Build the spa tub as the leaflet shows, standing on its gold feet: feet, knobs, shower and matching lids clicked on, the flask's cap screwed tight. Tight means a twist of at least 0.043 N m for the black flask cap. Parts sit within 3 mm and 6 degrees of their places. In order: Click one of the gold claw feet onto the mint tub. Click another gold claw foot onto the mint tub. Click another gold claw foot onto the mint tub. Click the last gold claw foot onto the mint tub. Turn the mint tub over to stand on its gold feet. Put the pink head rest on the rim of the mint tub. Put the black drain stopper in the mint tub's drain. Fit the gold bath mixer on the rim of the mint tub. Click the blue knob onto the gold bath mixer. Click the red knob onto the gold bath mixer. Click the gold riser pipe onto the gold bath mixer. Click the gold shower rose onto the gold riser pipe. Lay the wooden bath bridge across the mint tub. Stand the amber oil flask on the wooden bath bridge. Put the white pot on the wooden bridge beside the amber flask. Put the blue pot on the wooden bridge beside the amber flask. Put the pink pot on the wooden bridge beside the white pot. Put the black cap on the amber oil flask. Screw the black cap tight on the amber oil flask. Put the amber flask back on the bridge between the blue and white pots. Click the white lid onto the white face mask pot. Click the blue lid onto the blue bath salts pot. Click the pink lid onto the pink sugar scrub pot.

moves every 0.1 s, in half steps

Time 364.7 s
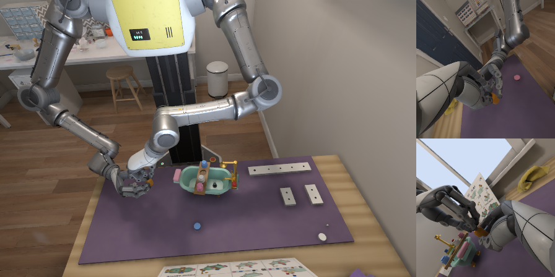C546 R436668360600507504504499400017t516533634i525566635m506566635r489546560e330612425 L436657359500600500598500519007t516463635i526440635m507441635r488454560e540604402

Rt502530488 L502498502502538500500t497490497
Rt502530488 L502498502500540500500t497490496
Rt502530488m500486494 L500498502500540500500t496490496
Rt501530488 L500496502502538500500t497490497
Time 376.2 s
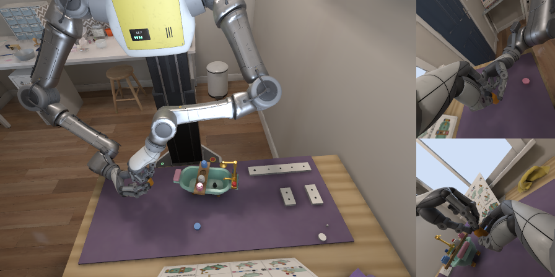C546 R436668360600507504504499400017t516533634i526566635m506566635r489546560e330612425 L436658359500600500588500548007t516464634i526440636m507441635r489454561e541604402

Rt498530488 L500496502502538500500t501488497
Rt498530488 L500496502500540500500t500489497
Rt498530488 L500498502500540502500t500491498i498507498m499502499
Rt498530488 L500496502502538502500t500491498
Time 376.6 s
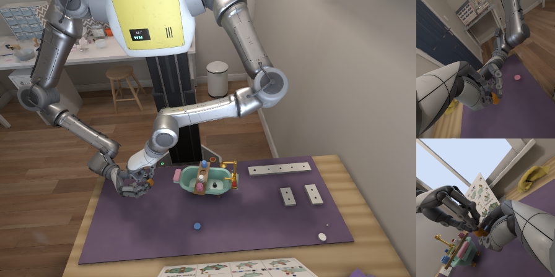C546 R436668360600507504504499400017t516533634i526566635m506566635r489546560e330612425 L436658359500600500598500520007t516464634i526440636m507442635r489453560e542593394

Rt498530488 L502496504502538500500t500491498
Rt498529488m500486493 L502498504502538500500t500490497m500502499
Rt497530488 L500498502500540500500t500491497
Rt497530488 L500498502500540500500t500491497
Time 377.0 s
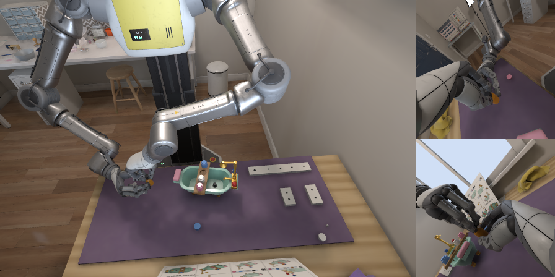C546 R436668360600507504504499400017t516533634i526566635m508566635r489546560e330612425 L436658359500600500600500491007t516464634i526440637m506442635r489453560e539582386

Rt497529488 L500498504502538500500t500490497
Rt497529488 L500496504502538500500t500489497i499508497
Rt497530488 L502496504500540498500t500487497i498509497m500503499
Rt497530488i498487495 L502498504500540498500t500487496
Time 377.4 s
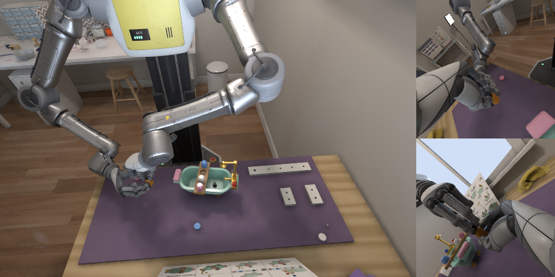C546 R436668360600507504504499400017t516532634i526565635m508566635r489546560e330612425 L435657359500600500594500466007t516464634i527440636m506442635r489453560e533577381

Rt497530488 L500498504500540500500t500488496
Rt497530489 L500498504500540500500t500488496
Rt498530489 L502498504500538498500t500488496
Rt498530489i497488496 L502498502500538498500t500488496
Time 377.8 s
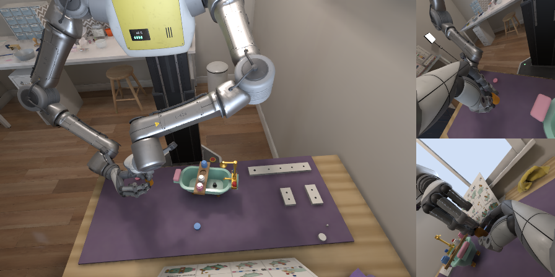C546 R436668360600507504504499400017t516532634i527565635m508566635r489546560e330612425 L435657360500600500578500437006t516463634i526440637m506442635r489453560e526577379

Rt498530489 L502498502500540500500t500488496
Rt498530489 L502498504500540500500t500488496e455496488
Rt498530488 L502498504500538498500t500488497
Rt498530488 L502498502500538498500t500488497
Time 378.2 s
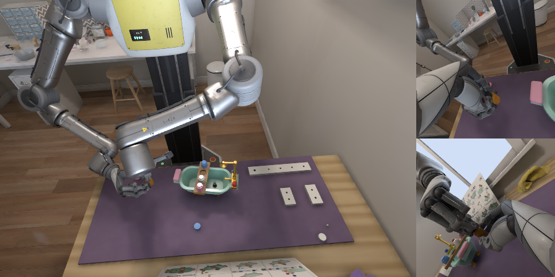C546 R436668360600507504504499400017t516532634i526565635m508566635r489546560e330613425 L435657360500600500556500417007t516464634i526440637m506442635r489453560e517576377

Rt498530488 L502498504500540498500t500488497
Rt498530488 L504498504500540498500t500487496m500502499
Rt498530488 L502498502500538498500t500488496
Rt498530488 L502498502500538500500t500487496
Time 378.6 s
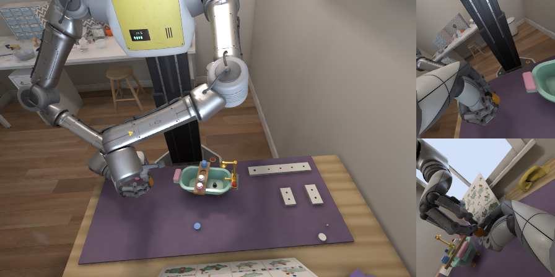C546 R436668360600507504504499400017t516532634i526565635m508566635r489546560e330613425 L436657360500600500529500404007t516464634i526440637m506442635r489453560e509576376

Rt498530488 L504498504498540500500t499488496e456492497
Rt498530488 L504498504498540498500t499488497
R502498502t498530488 L502498504498538498500t499488497
Rt498530488 L504500502498538498500t499487496
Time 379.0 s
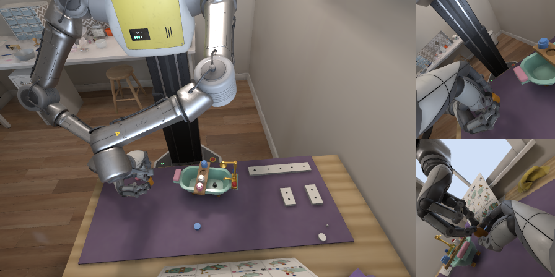C546 R436668360600507504504499400017t516532634i526565635m508566635r489546560e330612425 L436657361500600500501500400007t516464635i526440636m506442635r489453560e501575376

Rt498530488 L504498502500540498500t499487496
Rt498530488 L504498502500540498500t499487496
Rt498530488 L504498504498540500500t499488496e466490499
Rt498530488 L504498504498538500500t499488496
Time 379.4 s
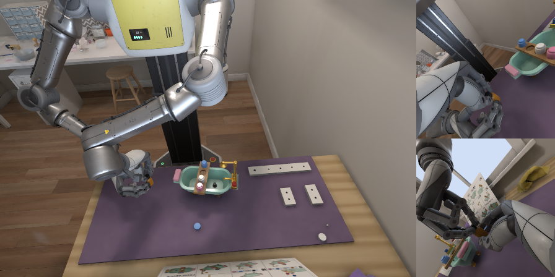C546 R436668360600507504504499400017t516532634i526565635m508566635r489546560e330612425 L436658361500600500471500404007t516464635i526440636m506442635r489453560e494573376

Rt498530488 L502498502498538500500t499487496m500501499
Rt498530488 L502498502498540498500t499487496
Rt498530488 L504498502498540498500t499487496
Rt498530488 L504498502500538500500t499487496
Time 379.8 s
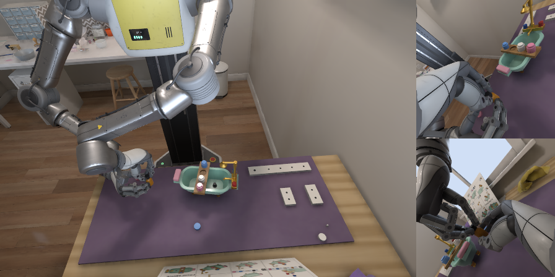C546 R436668360600507504504499400017t516532634i526565635m508566635r489546560e330612425 L436658361500600500444500417007t516464634i526440636m506442635r489453560e489572376

Rt498530488 L502496502500534500500t499489497i499507498
Rt498530488 L502498502498530500500t498491498m501500500
Rt498530488 L504498502498520500500t498490497
Rt498530488 Lt498491497i498507497
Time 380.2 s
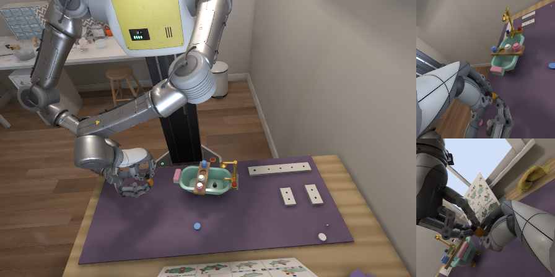C546 R436668360600507504504499400017t516532634i526565635m508566635r489546560e330612425 L436658361500600499429500430007t516464635i527440637m507441635r489453560e487572376

Rt498530489 L504498502500502500500t498491497m499501499
Rt498530489 Lt498491497
Rt498530489 Lt498491497i498506498
Rt498530488 Lt499495499i499503499
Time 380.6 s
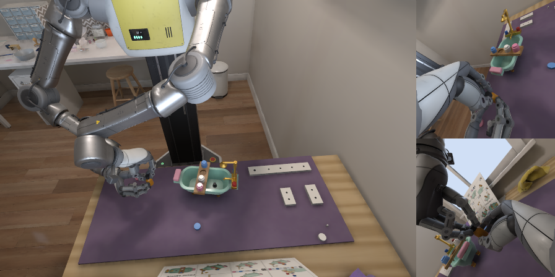C546 R436668360600507504504499400017t516532634i526565635m508566635r489546560e330612425 L437658361500600500427500431007t516464634i527440636m506441635r489453560e487572376

Rt498530488 Lt500499500i500501500m501500500
Rt498530488 Lt500501500i500499500m501499500
Rt498530488 L502496502
Rt498530489i498487495 Lt500501500i500499500m500498501
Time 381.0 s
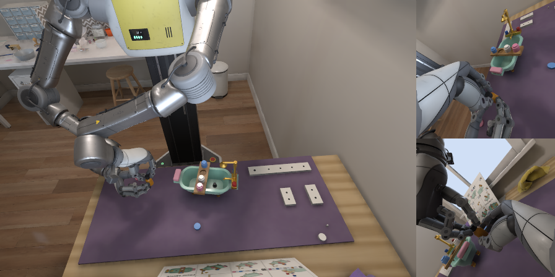C546 R436668360600507504504499400017t516533634i526566635m508566635r489546560e330612425 L437657361500600500427500431011t516466635i527439636m507440635r489453560e487572376

Rt498530489 Li500499500m500498500
Rt498530488 Lt499504500i500496500m500495500
Rt499530488 Lt499506499i499490499m500489499r500502505
Rt499530489 Lt499509499i499488499m500488500
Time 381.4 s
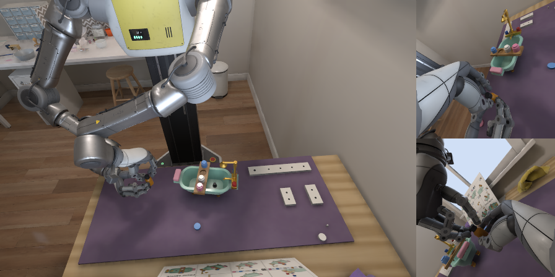C546 R436668360600507504504499400017t516532634i527565635m508566635r489546560e330612425 L437657361500600500427500431019t515470635i527435636m507435635r489454562e487571376

Rt499530489 Lt499505499r500501506
Rt499530489m498486494 Lt500502500r500501506
Rt499530488 Lt500499500r500501505
Rt499530488 Lt500498500
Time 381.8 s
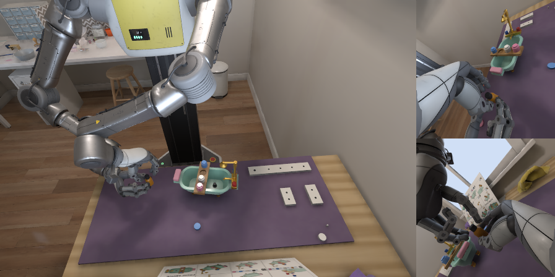C546 R436668360600507504504499400017t516533634i527565635m507566635r489546560e330612425 L437657361500600500427500431032t515474634i526426635m507426635r489456570e487571376

Rt499530488 Lr500501502
Rt499530488 L502498502500488500500
Rt499530488 L502498502500462500500e506502498
Rt499530488 L502500502500434500500
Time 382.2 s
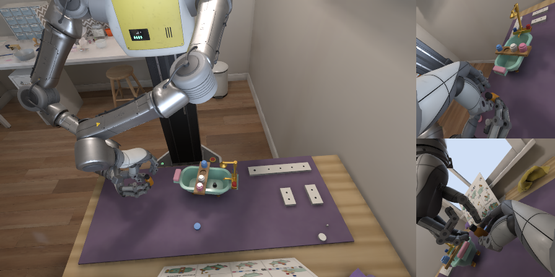C546 R436668360600507504504499400017t516533634i527565635m507566635r489546560e330612425 L436657361501600499442500419031t515473634i526426635m507426635r489457572e488572376

Rt499530488 L504498502498412500500
Rt499529488 L504498504500402500500e562516499
Rt499529488 L504498502500398502500
Rt499529488 L504498502500398502500e590512503
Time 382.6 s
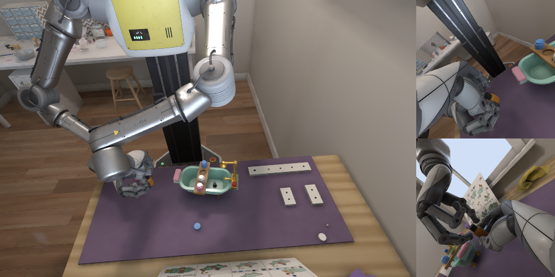C546 R436668360600507504504499400017t516533634i527565635m507566635r489546560e330612425 L436658361502600499510499401031t515473634i526426635m507426635r489457572e501575376

Rt499529488 L502498502500396502500
Rt499529489 L502498502500396504500e603510512
Rt499529489 L502498504500396504500
Rt499529489 L504498502500396504500
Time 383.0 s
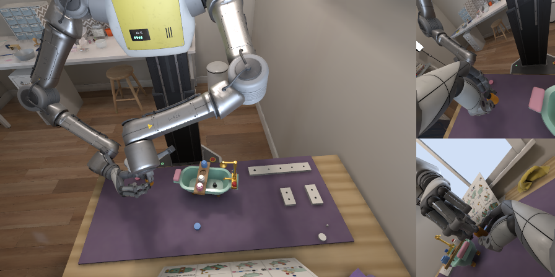C546 R436668360600507504504499400017t516533634i527565635m507566635r489546560e330612425 L436658360503600500576498436031t515473634i526426635m507426635r489457572e522576378

Rt499529489 L504500502500398504500
Rt499529489 L502500504500398504500e583542547
Rt499529489 L499498508500400504500e571582568
Rt499529489 L499496508498402504500e549612586
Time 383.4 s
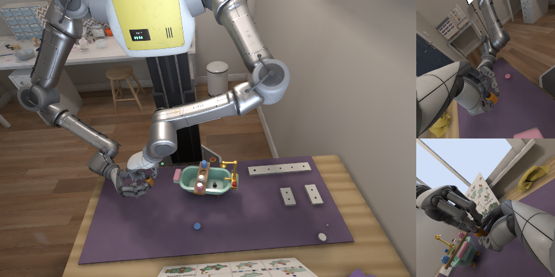C546 R436668360600507504504499400017t516533634i527565635m507566635r489546560e330613425 L436658360502600502600498505031t515473634i526426635m507426635r489457572e539584387

Rt499529489 L500496506496400504500e518628600
Rt499529489 L500500504496398502500
Rt499529489 L500500504496396500500
Rt499529489 L500500502496402500500
